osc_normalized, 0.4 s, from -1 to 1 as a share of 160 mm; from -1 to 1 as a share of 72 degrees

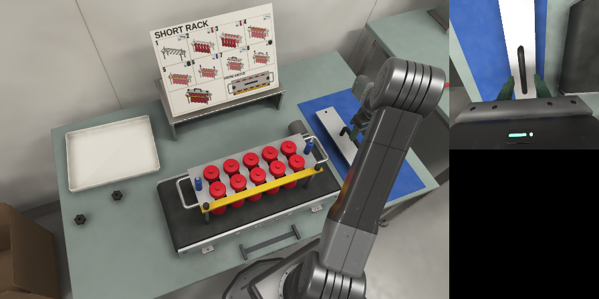R 384 -472 128, 0 1 -100, 15 99 1, 42. Base. Camera 96 255 1082, 43 -26 -87, -50 -86 1

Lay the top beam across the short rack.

[0.005, -0.023, -0.078, 0.000, 0.000, 0.000, 0.23, 0.000, 0.000, 0.000]
